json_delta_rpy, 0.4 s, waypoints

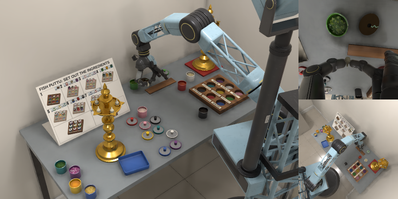R 776 318 63, -19 -7 -98, 38 -92 -1, 8, tips 0 -18 158, 30 110 169, 0 13 160, -30 111 168. Base. Camera -792 842 1284, 74 -25 -63, -32 -95 0

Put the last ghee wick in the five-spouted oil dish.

{"arm": {"position": {"x": -54.6, "y": 49.1, "z": 68.1}, "rotation": {"roll": -0.6, "pitch": 0.7, "yaw": -1.5}, "grip": 0.00, "thumb": {"thumb_x": 0.0, "thumb_y": 5.8, "thumb_z": -3.0}, "index": {"index_x": 0.0, "index_y": -4.3, "index_z": 2.3}, "middle": {"middle_x": 0.0, "middle_y": -8.1, "middle_z": -4.1}, "ring": {"ring_x": 0.0, "ring_y": -12.8, "ring_z": 7.8}}}
